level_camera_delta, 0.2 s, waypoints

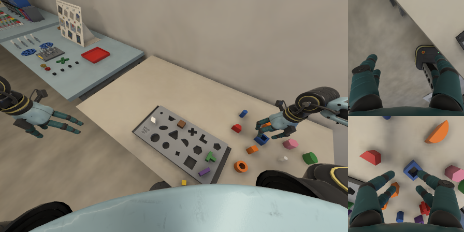R 419 481 229, -1 100 0, 99 1 -15, 44, tips 19 -30 131, 19 30 131, -19 30 131, -19 -30 131. L -436 397 203, 0 100 0, 99 0 13, 112, tips 19 66 131, 19 -66 131, -19 -66 131, -19 66 131. Base. Camera 562, 0 83 55, 100 0 0

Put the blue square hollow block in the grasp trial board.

R525521497500500499501t500500500i500501500m500499500r500500500 L500500500 B500500500
